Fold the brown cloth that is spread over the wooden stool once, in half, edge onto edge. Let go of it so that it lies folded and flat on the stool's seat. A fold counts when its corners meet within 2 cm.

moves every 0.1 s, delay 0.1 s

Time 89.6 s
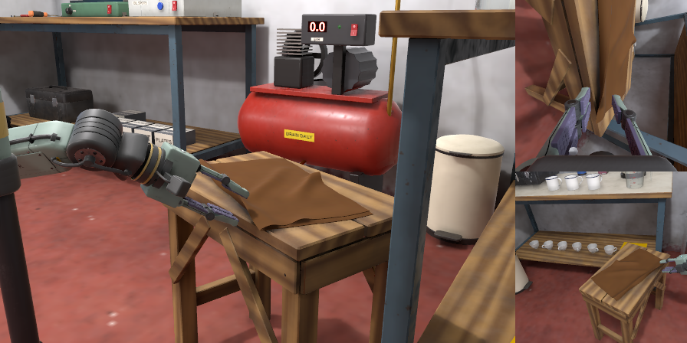C517 R488574444577555533550416521044e352552435

R484482519494500512508e506500507
R485480529493500515500e516505501
R487481536493500517500e529510492
R489486544493500518500e543515484
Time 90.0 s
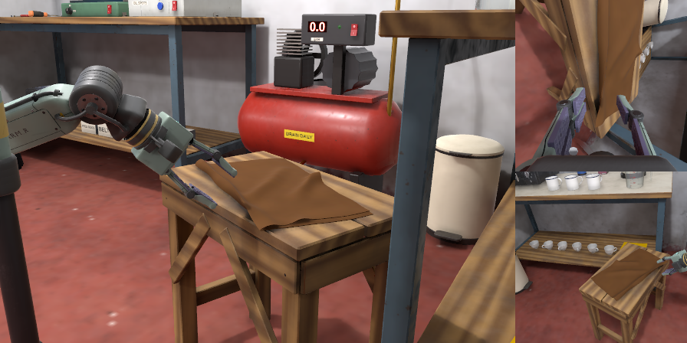C517 R482567455564571528565430528052e357553436

R490491548493500518500e557517475
R492496543494500515500e563514469
R494498537494499512500
R494499535495499512500
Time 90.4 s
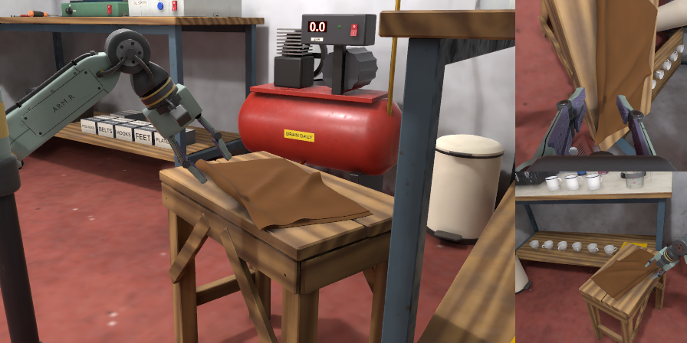C517 R478564473548586520579448533052e381559424

R494500535495499512500
R494499535495499513500
R494498539495499513500
R495498542495500513500
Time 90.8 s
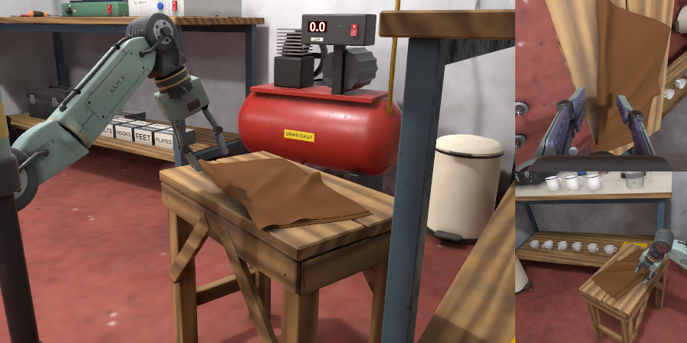C517 R476564488532594513586465537052e416552413

R495500544496500513500
R497504539497499511500
R499507532498499507500
R501507521499500504500
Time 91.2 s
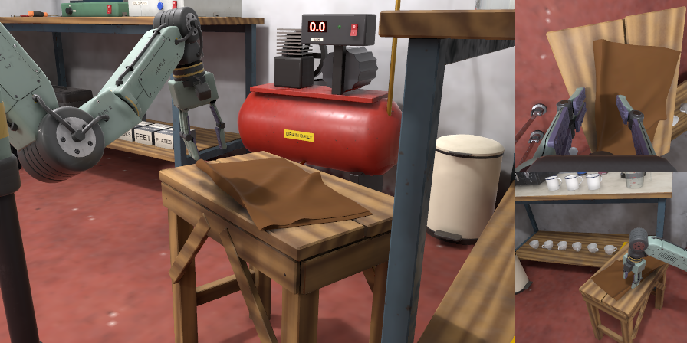C517 R474565504518598507590481539052e432543424

R502505513
R501503507
hold
hold
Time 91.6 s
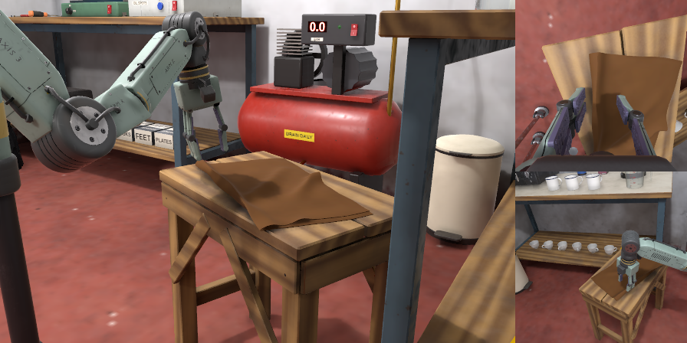C517 R475567507517598507591482539052e433542426

hold
R498502503
R495505506
R491509509
R490513510
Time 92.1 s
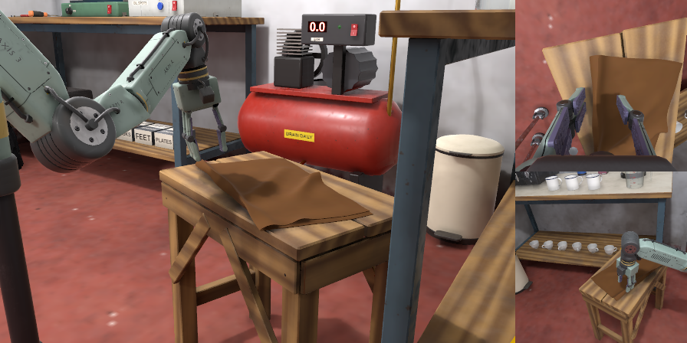C517 R473568509517598507591482539052e432542427

R493516508
R496517504
R498514502
R499509501500500500489
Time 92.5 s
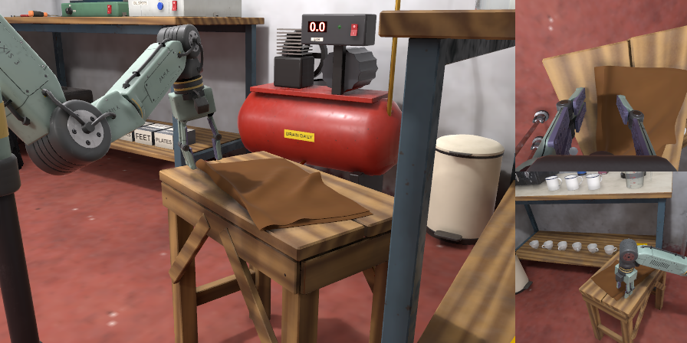C517 R471575511517598507591482539052e430544428

hold
R500501500500500500478
R500499500
hold
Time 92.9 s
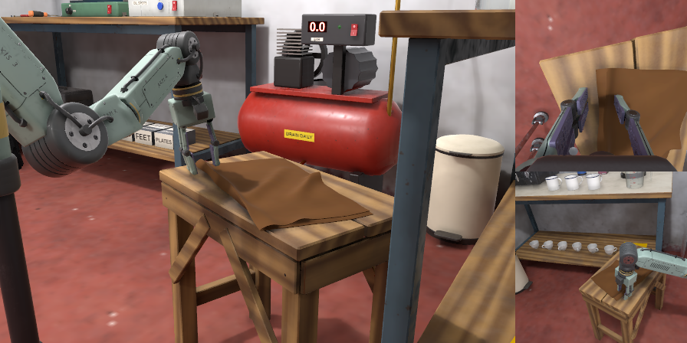C517 R471576512517598507591482539036e429544428

hold
R500500500500500500489
hold
hold
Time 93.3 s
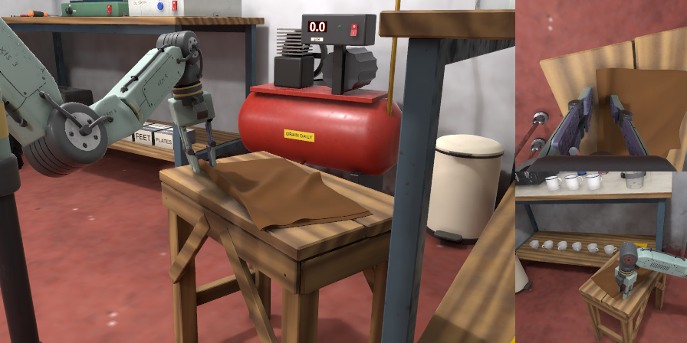C517 R471576512517598507591482539023e429544428

hold
R500499500500500500490
hold
hold
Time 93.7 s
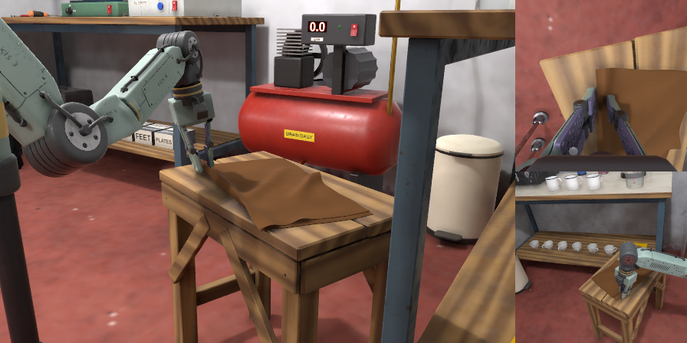C517 R471576512517598507591482539012e429544428

hold
R500500500500500500495
hold
hold
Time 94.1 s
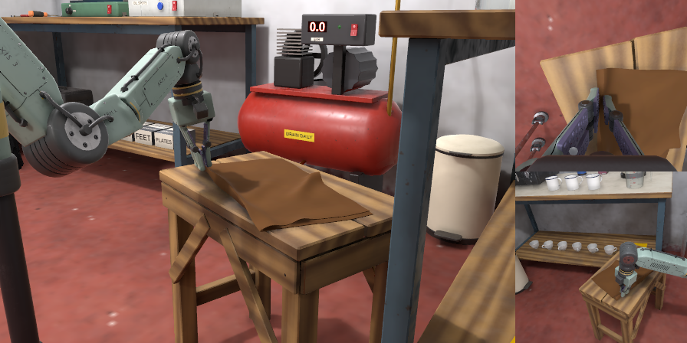C517 R471576512517598507591482539002e429544428

hold
hold
hold
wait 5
R499500499501499498500
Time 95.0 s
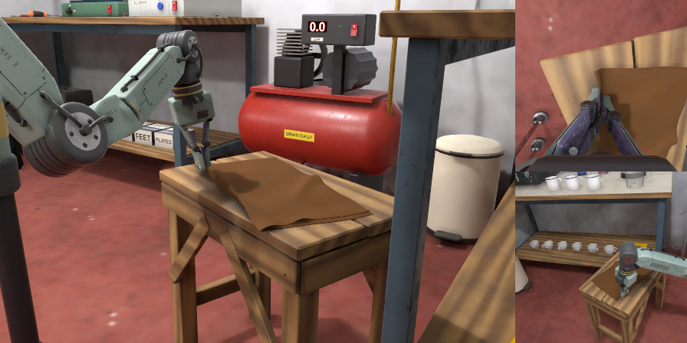C517 R471576512517598507591482538002e429544428

R497500498503499494500
R494499498505500489500e481513486
R491498497507501485500e472517483
R490498497508500482500
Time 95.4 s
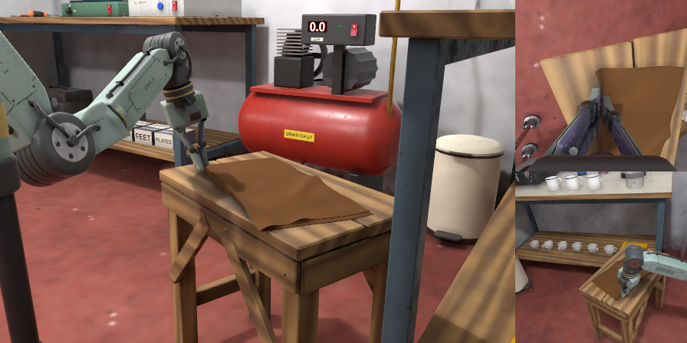C517 R469575511530595513587467537002e422549423

R490499497508500481500
R492501498506500484500
R494502499505500487500
R495502499505500488500
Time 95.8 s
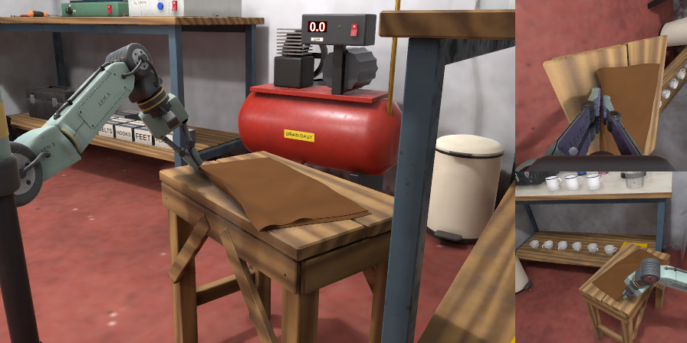C517 R465575510550584522577445533002e401557419

R496501501506501488500e411507521
R496500501506501487500e406499527
R495503498504501487500e421492519
R494505497504500486500e436489508
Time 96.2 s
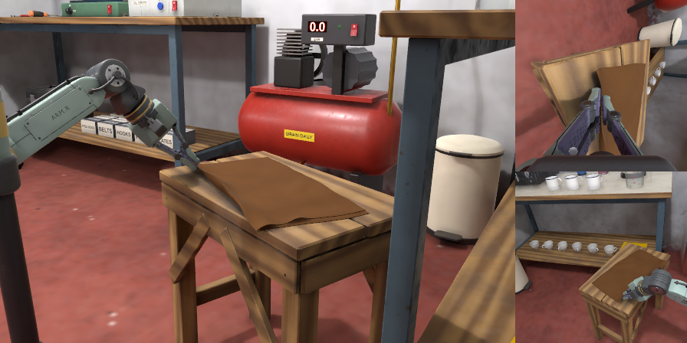C517 R464576510564572528566430528002e368557427

R494505498506500484500
R493505498506500485500
R494504498505500488500
R496503499503500492500
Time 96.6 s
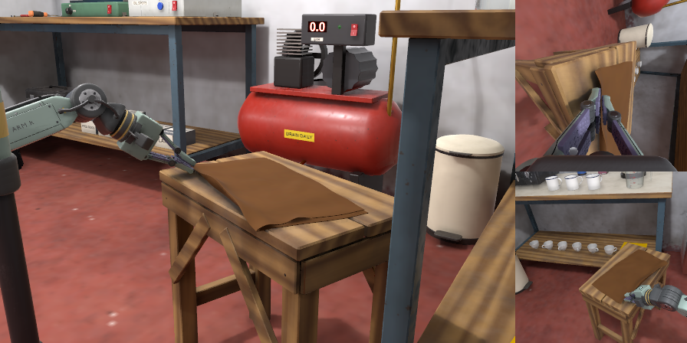C517 R461577509576555533551417522002e350553426

R498502499
hold
hold
hold
R499499500500500500520
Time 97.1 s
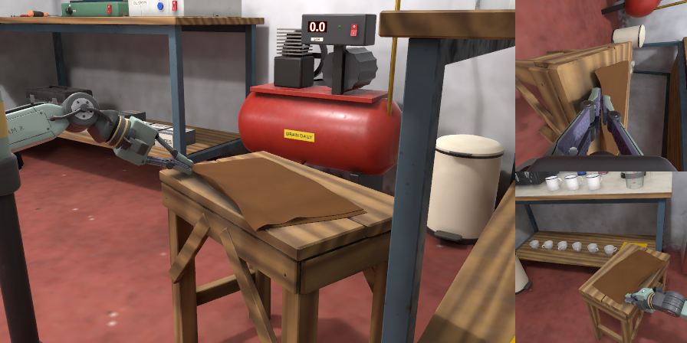C517 R461577509578553534548415521002e348552425

R499498500
R498497500
R496496499500500501520
R491496496
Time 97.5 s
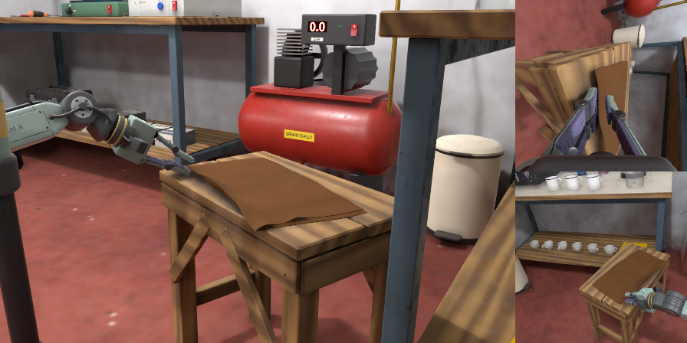C517 R460576509578553534549415521022e348552425

R487496493499500502500
R485493491498500504500e486494499
R486489489497500507500e491496502
R492483487495501512500e505502507
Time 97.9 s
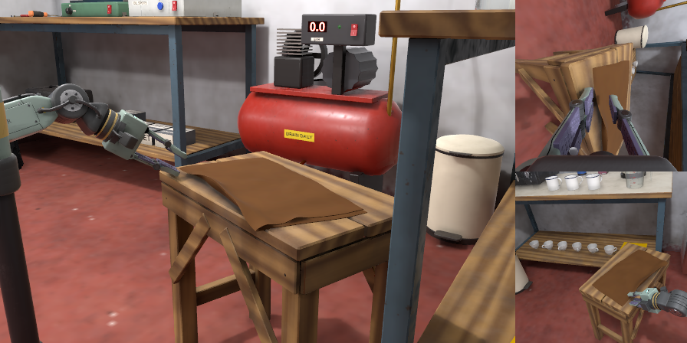C517 R454573505574558533554419523026e342550424

R498479487493501515500e523508512
R506478487492500517500e543514515
R511481487492499518500e560517513
R513488489494499514500
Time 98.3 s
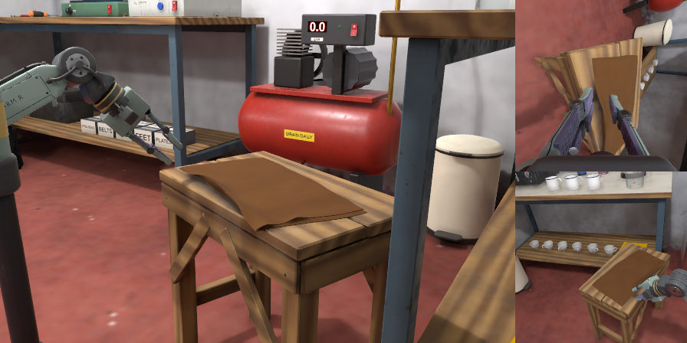C517 R455564500559577526570436530026e357555429

R510495493495499509500
R509497496497499507500
R509499495497499507500
R508501494498499507500
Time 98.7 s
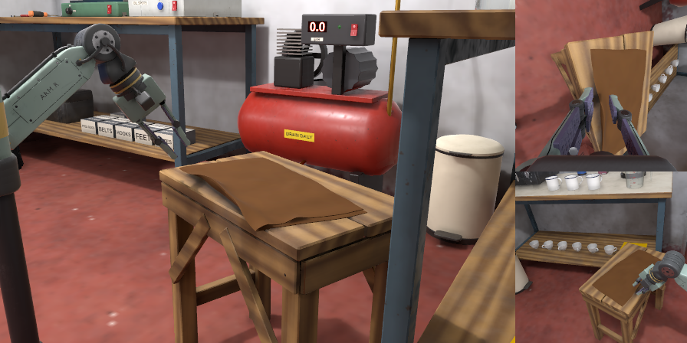C517 R459563497549584522577446534026e378559426

R508500493497499507500
R514498490494499510500e592486465
R522493489493498515500e588477482
R526491488493498518500e572473495
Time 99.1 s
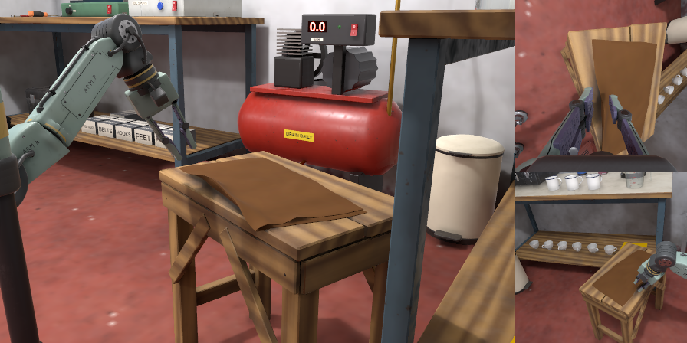C517 R464562493537592516583460539026e412554413

R524490490493498517500e569466491
R519492491494499514500e559466487
R514495491496500510500e540474488
R507498496498499506500e517487495
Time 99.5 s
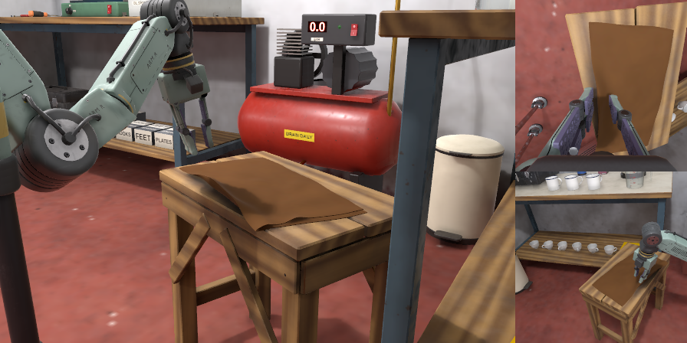C517 R472559489518598508588481543026e434542409

Re506495498
hold
R500500500
R501500500500500500474
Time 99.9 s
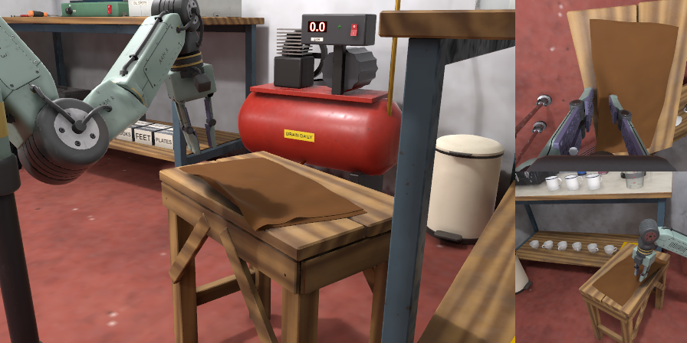C517 R473559489515599508588483544026e436540409

R507500496e505496494
R516501492500500499500e513489487
R530502485499500498500e518482480
R543503479498500498500e517482481
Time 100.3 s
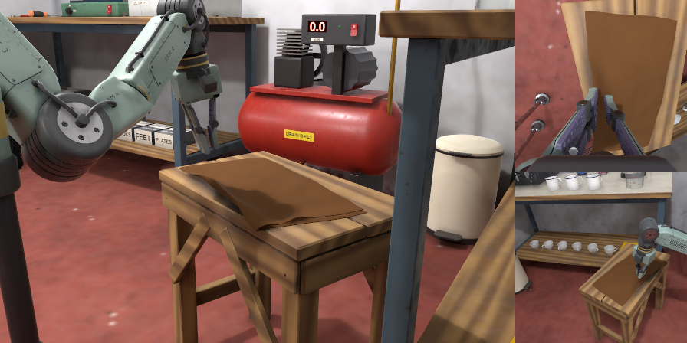C517 R479560486517598507588482544003e440536404

R554504473498500498500e509490489
R558504471498499498500e504496496
R559504470497499497500e505494499
R559504471497499496500e509490498
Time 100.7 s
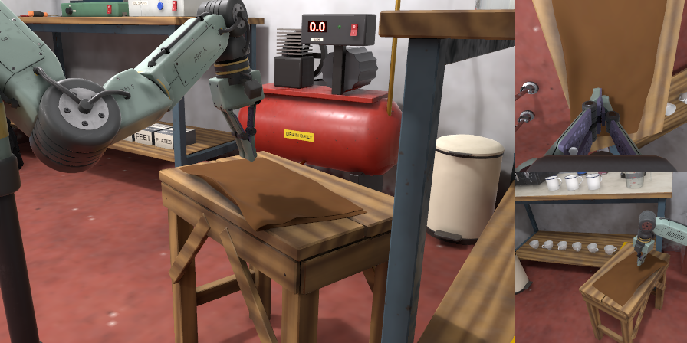C517 R503561474519598503587481545000e444532401

R558505472497500496500e511488498
R557507472498500497500e512487500
R554510473498499497500
R554513472499499497500
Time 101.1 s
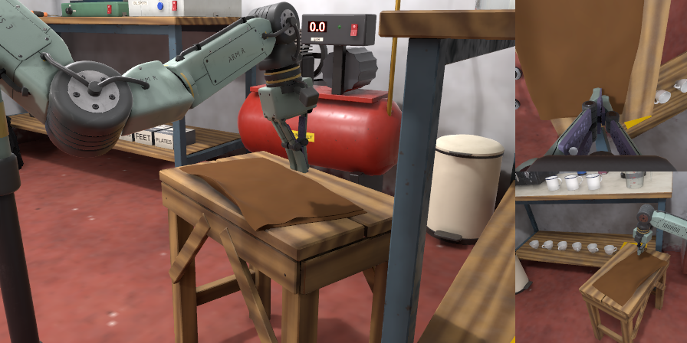C517 R526564462522597500586480546000e449526401

R548517475500500497500
R541519479500500497500
R531519485
R521519490
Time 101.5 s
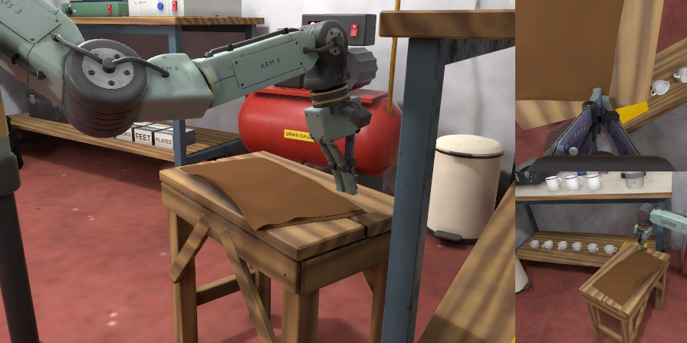C517 R544572453524597500586479547000e454521403

R511516496
R504513499
R501508500
R502504500
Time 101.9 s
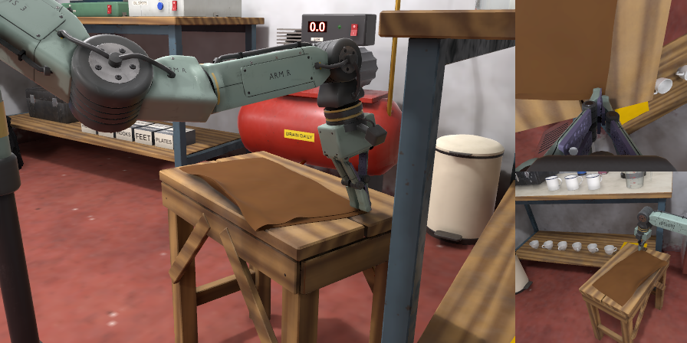C517 R547577451525597500586478547000e454521404

R504501500
R506500500
R506500499
R506500499
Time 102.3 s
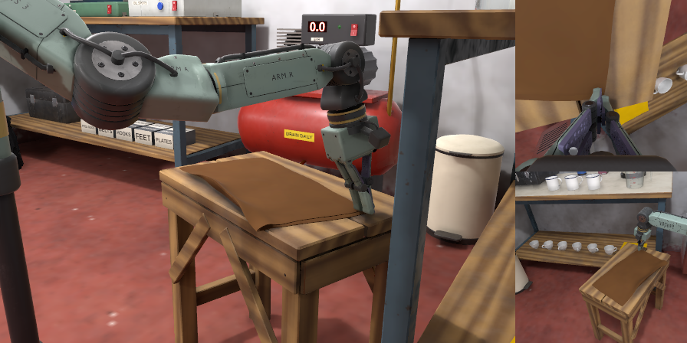C517 R549578451525597500585478547000e455519406

hold
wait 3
R500501500
hold
R500501501
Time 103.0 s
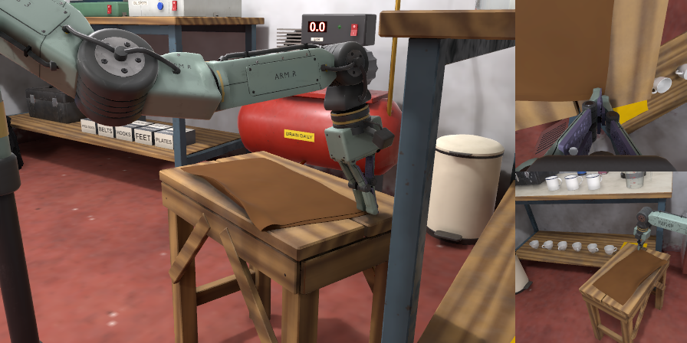C517 R550578451526597500585478547000e456519406

R504501502
R508501504
R509501503
R507501503
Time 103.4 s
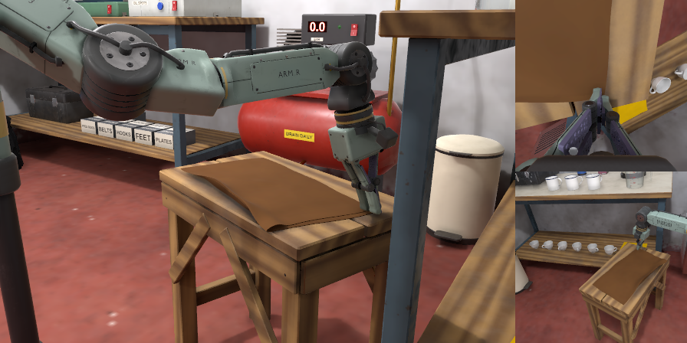C517 R552578452525597500585478547000e457517409

hold
hold
hold
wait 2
Re498505504
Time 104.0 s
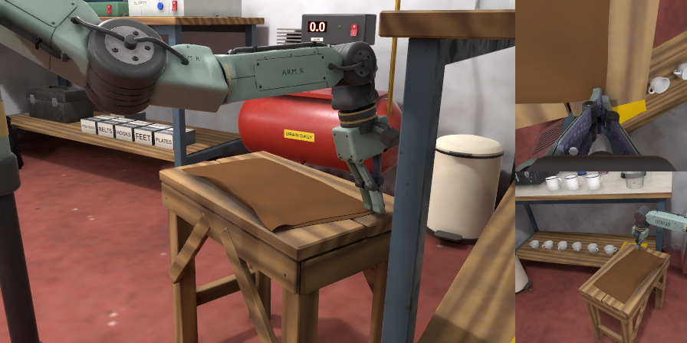C517 R553578453526597500585478547000e458516409

Re495510510
Re492513515
Re492512517
Re492511517
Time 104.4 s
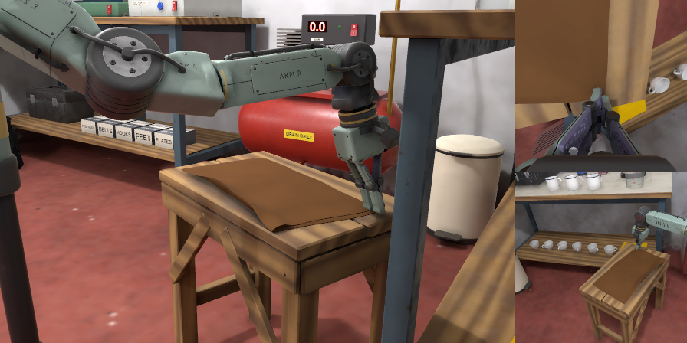C517 R553578453525597500585478547000e455520415

Re493510517
Re493509519
Re493507519
Re493505519
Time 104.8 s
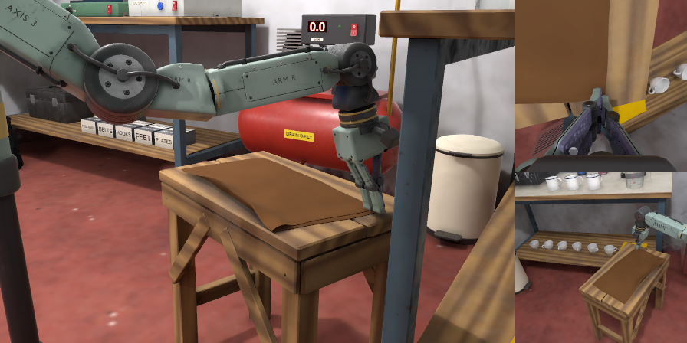C517 R553578453525597500585478547000e453524422

Re494504519
Re494504519
Re494503519
Re495501519
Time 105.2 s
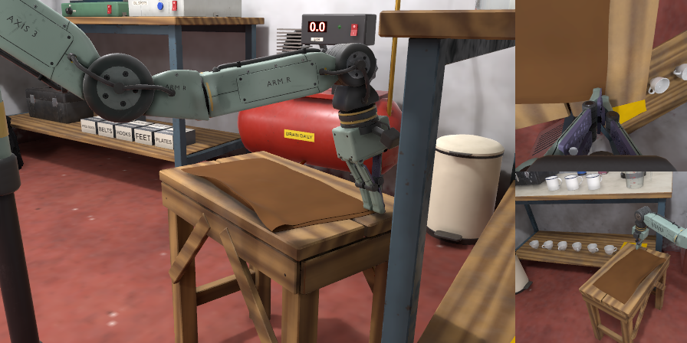C517 R553578453525597500585477547000e450525430

Re495499519
Re496498520
Re496498520
Re496497519
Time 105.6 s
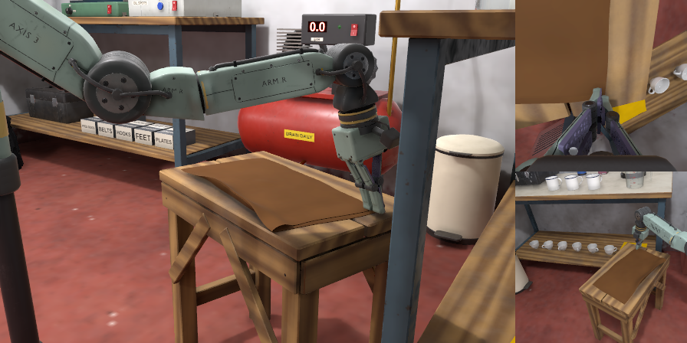C517 R553578453525597500585477547000e448525438

Re497495519
Re497493520
Re497492520
Re498491519
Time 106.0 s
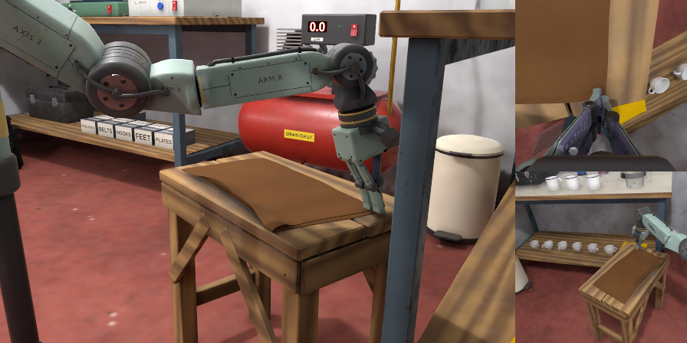C517 R553578453525597500585477547000e447522445

Re498490519
Re499489518
Re500487518
Re500485518
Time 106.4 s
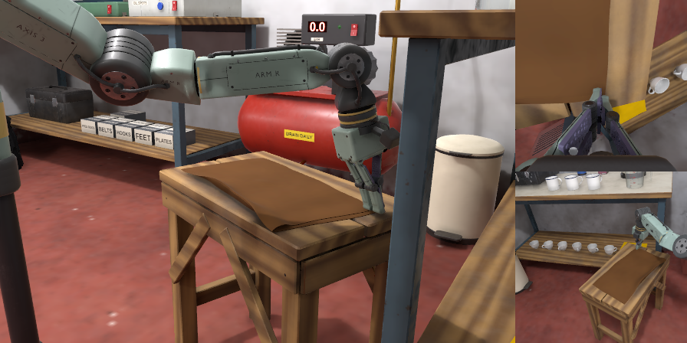C517 R553578453525597500585477547000e447518453

Re501484517
R501501500e502485513
R503501501e503489506
R506501502
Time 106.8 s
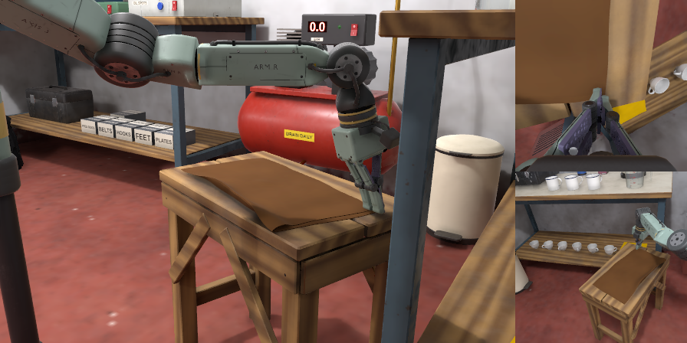C517 R553578453525597500585477547000e448512458

R509501503
R509500503
R507497502
R503492502
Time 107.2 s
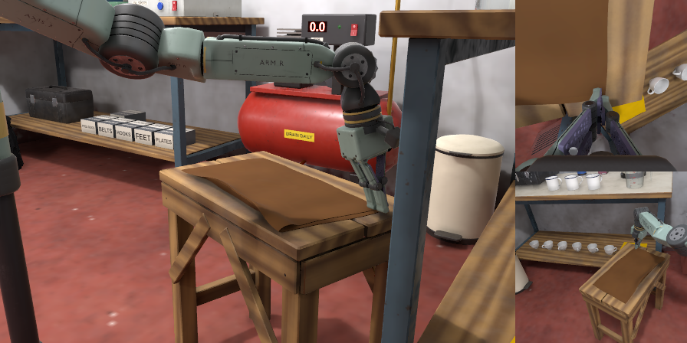C517 R555578454525597500585478547000e450509456

R495483501
R485475501
R470471502
R457472503e462515533
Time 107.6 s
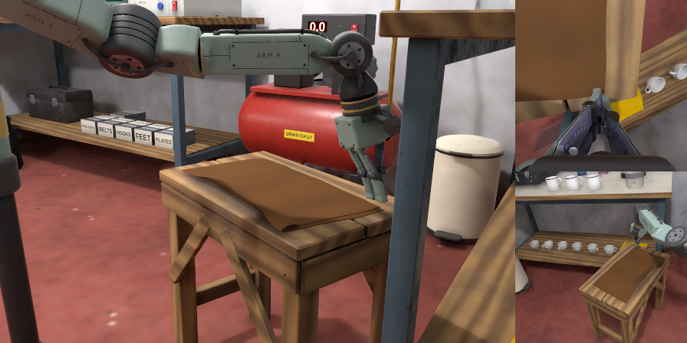C517 R552570454526597500585477547000e444512463

R446477505501499502500e457517531
R440484507502499504500e456518526
R435492508503499505500e454515524
R432497510503498506500e453514521
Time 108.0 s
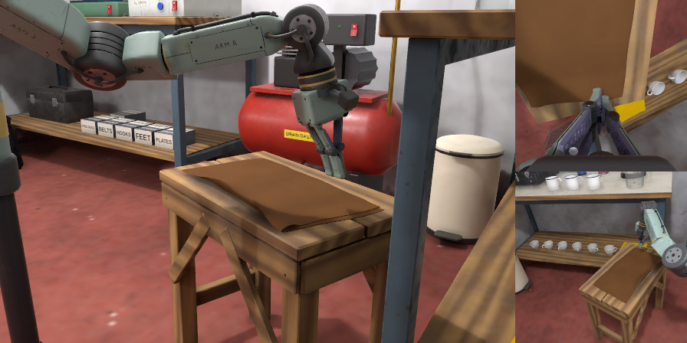C517 R529562457524597502585478547000e424520476

R435499509503498506500e455514514
R438499509503498506500e457515510
R452498507503498505500e468510506
R468499505502499504500
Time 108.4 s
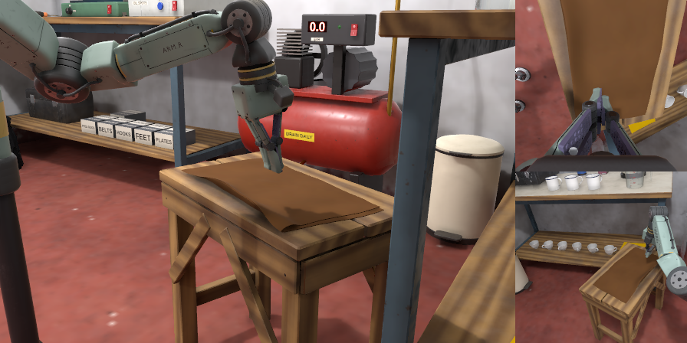C517 R503561460518598508585480549000e407526480

R485500502
R495500501500500502500
hold
hold
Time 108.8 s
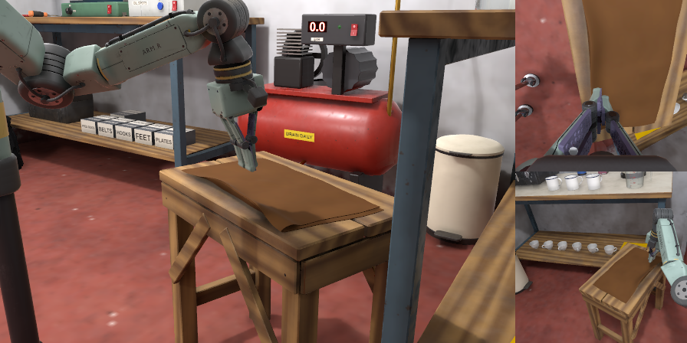C517 R497561461516598509585482549000e404526480

R495505506500499501500
R489510513
R482516520499498502500
R479520524498497502500e475506501
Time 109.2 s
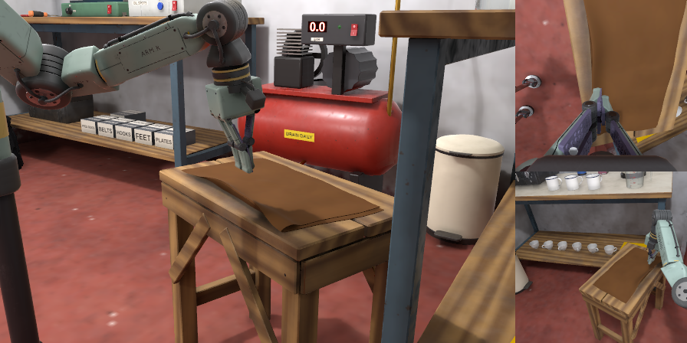C517 R494564465514599509585483550000e400528480

R482521519
R488518510
R492514500500500501500
R493511497
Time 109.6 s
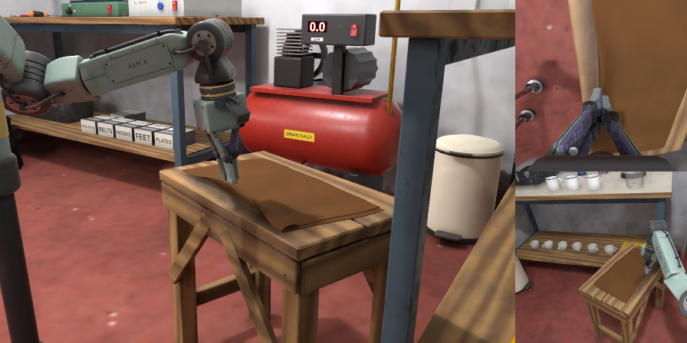C517 R488571471513599507584485552000e392531479

R493510496
R494509496
R496508497
R497507498
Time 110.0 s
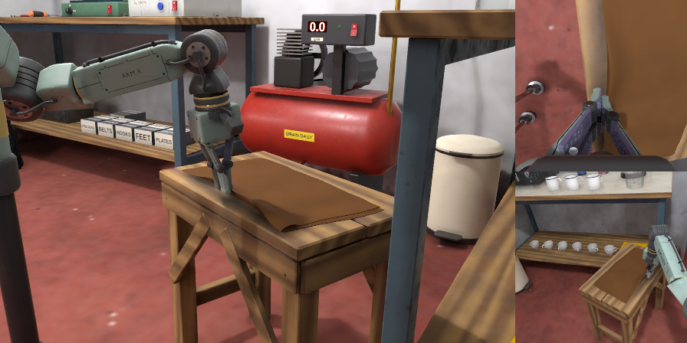C517 R485576469512599508584486552000e390533478

hold
hold
R500496500
R500490499
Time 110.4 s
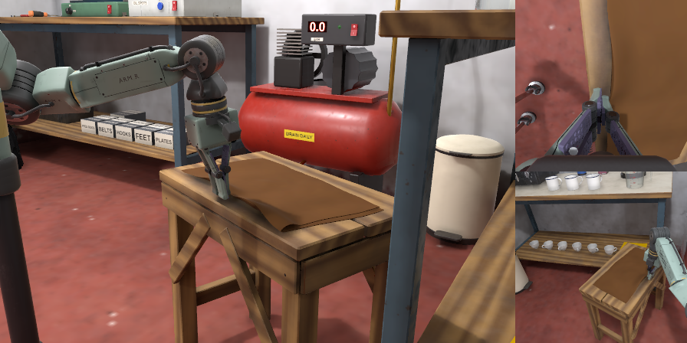C517 R484577469512599508584486552000e389533477

R499479497e503493507
R499471495e505491508
R499471495e506491508
R499477494e505489510
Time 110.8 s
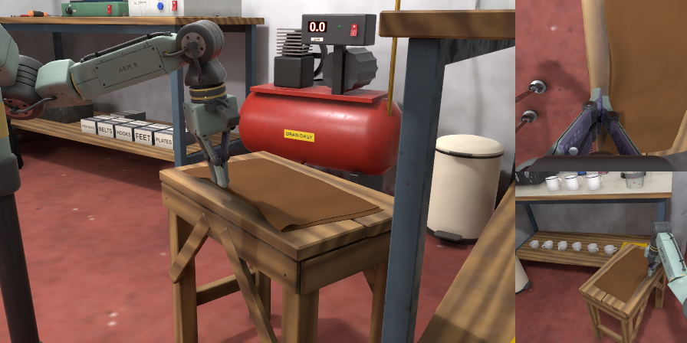C517 R484568468512599508584486552000e391530480

R499486496e503491509
hold
hold
hold
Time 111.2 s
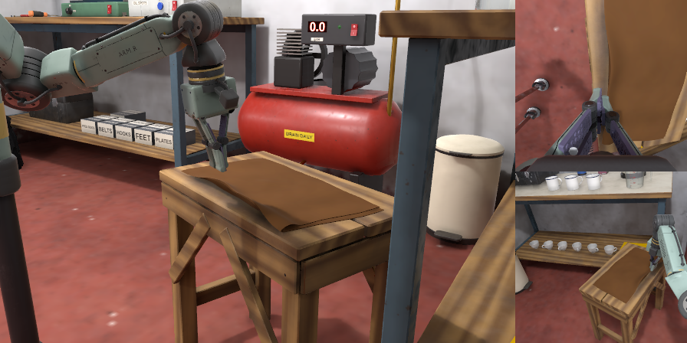C517 R483563466512599508584486552000e392528482

R501501501500500500540
R502502502500500499540
R504504504501500499540
R505505505501500499540
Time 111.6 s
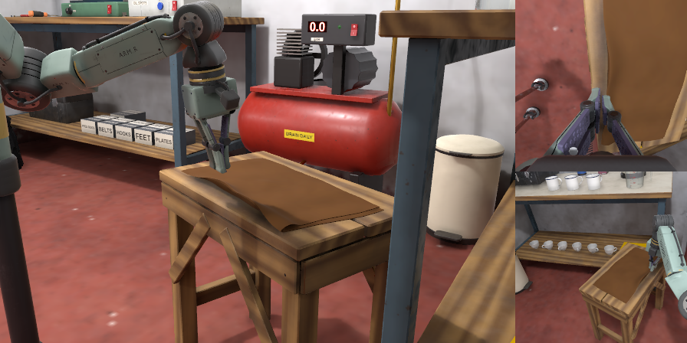C517 R484564467513599508584485552010e392528482

R506506506501501499534
R506507506501501498500
R506509505
R506511504
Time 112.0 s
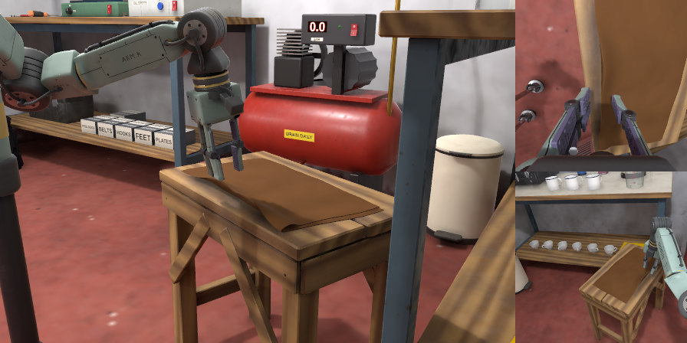C517 R487567470514599509584483551044e392529482

R505513503
R503515502
R501517502e497502498
R501515501
